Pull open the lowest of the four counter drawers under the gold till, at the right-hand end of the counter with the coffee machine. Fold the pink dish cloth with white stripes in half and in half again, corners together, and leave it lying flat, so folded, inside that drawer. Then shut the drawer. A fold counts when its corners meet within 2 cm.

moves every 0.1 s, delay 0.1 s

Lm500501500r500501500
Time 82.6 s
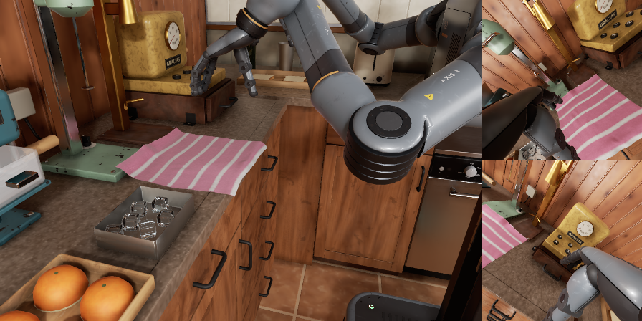C527 R524541529501600500405501530096t517487622i529606624m506607625r482607621e614542558 L492552435500600500595500470096t517513622i529394623m506393625r482393621e547550356

R504501499500500499500t500503501i500499501m500499500r500499500 L502499497t500497501i500501501r500502500
R509502497499500498500t500507502i500496501m500498500r500496500 L505496494t500492502i500505501m500503500r500504500
R519504494499500496500t500502500i500499500m500499500e511496505 L509492487t500496501m500505500r500505500
R529507491498500493500t500512503i500493502m500494500r501494500e521486511 L514489480t500491502i499508501m500505500r501507500
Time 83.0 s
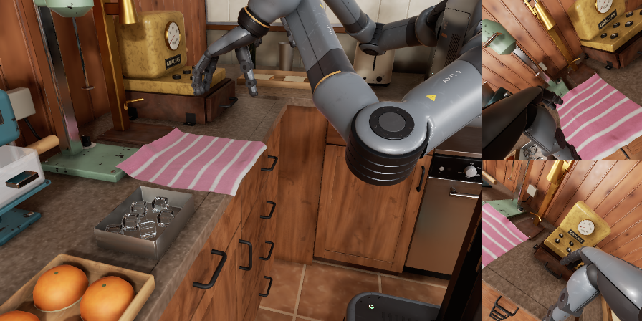C527 R530543527505600498405506530096t517492623i529603624m506605625r482603621e616542559 L495550431500600500595500470092t517507624i529399625m506397625r482398621e548550353

R538510488497500491500t500503500i500495500m500497500r500498500e530477514 L518485475t500482503i499514502m500507501r501507500
R544513486497500489500t500502500i500495500m500495500r500496500e531479512 L521482470t500496500i500504500m500504500r500503500e514489473
R542519486497500490500t500501499i500497499m500495500r500495500e527492507 L522482469i500502500m500505500r500505500e517482468
R534525487498500492500t500503499i500497500m500495500 L520484471500500499500t500505498i500500499m500504500r500505500e518479470
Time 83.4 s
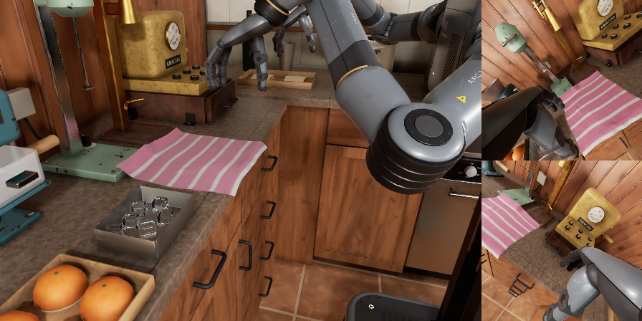C527 R548549521519598494407520530083t517497624i528596624m506598625r483597621e629535564 L504543418500600500595500470079t517500624i528407625m506404625r483405621e554546342

R522534490t500504500i500495500m500495500r500495500 L517486476500500498500t500500499i500502499m500505500r500505500e517481475
R512542492500500500500t500504500m500495500r500495500e520519498 L514488480499500498500t500497500i500503500m500505500r500505500e515484481
R505543494500499502500t500504500i500495500m500495500r500495500e509551486 L511490484499500498500t500496500i500505500m500505500r500505500e512486485
R501536496500499503500m500495500e500572474 L508492488t500496500i500505500m500505500r500505500e511487489
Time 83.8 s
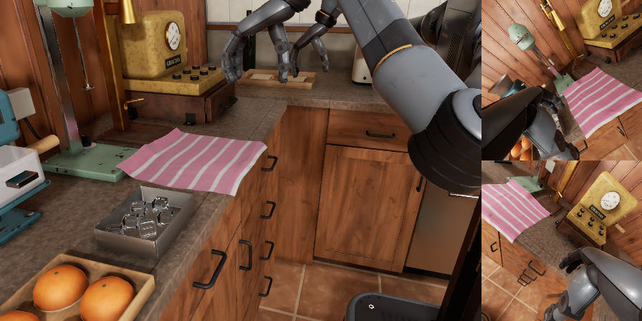C527 R553565518519598494406520529074t517502624i528591625m506593625r483592621e637546561 L509538411502600500595498470072t517498624i527411625m506409625r484411621e561539332

R499533496501500503500t500508500i500495500m500498500r500498500e502562472 L506494489499500498500t500496500i500504500m500505500r500504500e510488490
R499534496501501503500t500501500i500499500e511536480 L506494488t500496500i500505500m500505500r500505500e510488490
R499542495502500504500t500502500i500498500m500499500r500497500e521519488 L509492486500500498500t500496500m500505500e513486488
R499550494502500505500t500510500i499493500m500495500r500495500e526512491 L512490485500500498500t500493500i500504500m500505500r500505500e515488488
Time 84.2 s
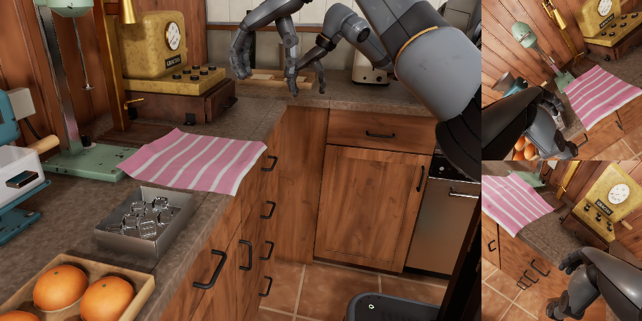C527 R552581516515599495406515529067t517506624i527588625m506591625r484589621e642565552 L513535405505600499595495470061t517493624i527417625m506415625r484417621e566534327

R499554494502500505500t500503500i500497500m500497500r500497500 L513490484499500498500t500496500i500504500m500505500r500504500e513492491
R498554494501500506500t500503500i500497500m500495500r500495500 L511491484499500498500t500496500i500505500m500505500r500505500e512495492
R498554494502500507500i500499500m500495500 L509492485499499498500t500496500m500505500e513492491
R498554494503501509500t500508500i500495500m500498500r501494500 L507494488i500503500r500503500e512489493
